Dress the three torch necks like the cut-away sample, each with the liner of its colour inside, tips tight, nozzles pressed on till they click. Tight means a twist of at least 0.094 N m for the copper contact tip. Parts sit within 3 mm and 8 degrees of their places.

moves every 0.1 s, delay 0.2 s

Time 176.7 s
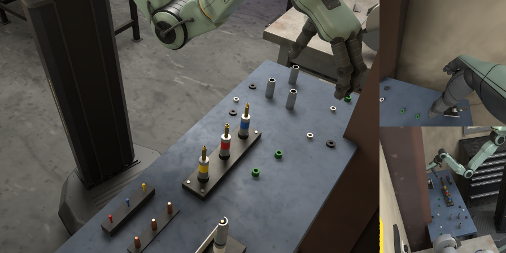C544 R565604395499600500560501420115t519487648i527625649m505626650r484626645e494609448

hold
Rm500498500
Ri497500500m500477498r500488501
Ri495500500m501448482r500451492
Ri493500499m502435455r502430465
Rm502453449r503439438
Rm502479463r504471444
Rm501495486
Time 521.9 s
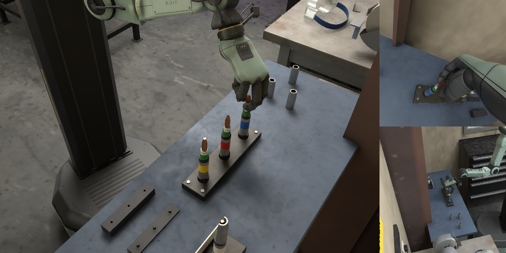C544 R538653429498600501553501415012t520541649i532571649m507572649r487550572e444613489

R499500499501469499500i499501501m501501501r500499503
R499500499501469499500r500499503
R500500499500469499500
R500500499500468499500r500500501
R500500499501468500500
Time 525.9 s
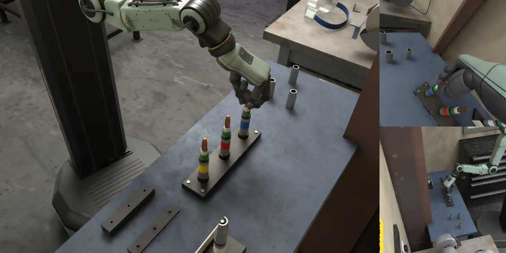C544 R538653429499600500594501465000t520548648i531564649m508568650r487551568e441613485

R499500499500530500500
R499500499500531501500
R499500499500531501500
R499500498500532501500
R499500498500533501500
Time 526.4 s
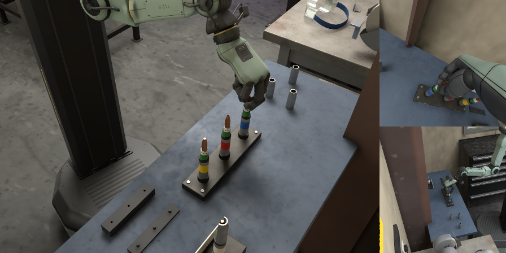C544 R538653429500600501558501419000t520547648i531564649m508568650r487551568e441613489

R499500499500534501500
R499500499500537501500
R499500499501539502500
R499500499501540502500
R499500499501541502500
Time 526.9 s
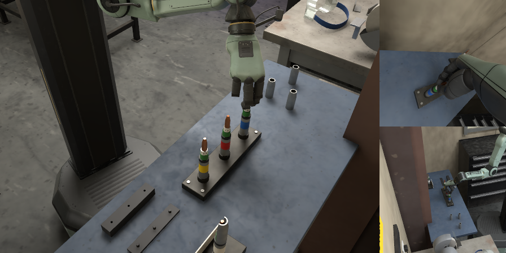C544 R539653429501600500497500400000t520547648i531563649m508567649r487551568e453610489

R498500499501540501500t499509497i499498499m499495498r500501500
R498500499501533501500t500503499i500499500m500498499
R498499499501521502500t500499500i500501500m500501500r500499500
R497500500501496502500r500499500
R497500500501471501500t501500500i500502500m500501500
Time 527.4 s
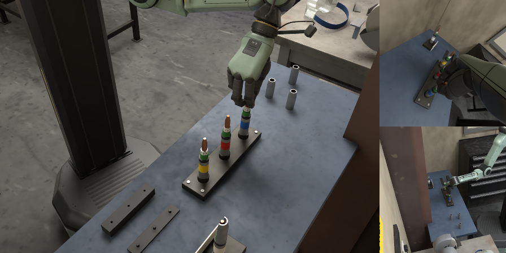C544 R540653429501600500434501424001t520545648i531563649m508567649r487552568e473601483

R497500501501460501500t501500500i500502500m500501500
R496500501501458501500t500499499i500504500m500504500
R497501501500458500500t499498499i500504500
R497502501500460500500t499498499i500504500
R497502501500463500500i500502500
